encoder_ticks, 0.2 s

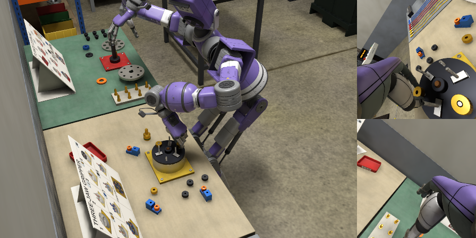R joints 133 48 -52 125 -94 115 -109, 422 -156 331, 0 0 -100, 100 0 0, 96, tips 15 -12 123, 21 106 124, 4 106 125, -13 107 122. L joints 143 62 -118 114 86 -116 143, 396 360 96, -24 -4 -97, 18 -98 0, 10, tips 15 -29 124, 17 -65 125, 6 -44 63, -10 -42 56. Torso joints 358. Base. Camera 888 1447 1211, -32 -70 -64, -90 43 -2
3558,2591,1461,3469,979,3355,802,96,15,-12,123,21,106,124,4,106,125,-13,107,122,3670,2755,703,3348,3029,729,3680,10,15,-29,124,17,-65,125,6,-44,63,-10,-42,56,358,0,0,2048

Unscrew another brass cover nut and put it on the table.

3557,2592,1461,3470,979,3355,802,96,15,-12,123,21,106,124,4,106,125,-13,107,122,3686,2752,688,3349,3035,734,3679,0,17,-49,117,18,-44,118,6,-44,63,-10,-43,56,358,0,0,2048
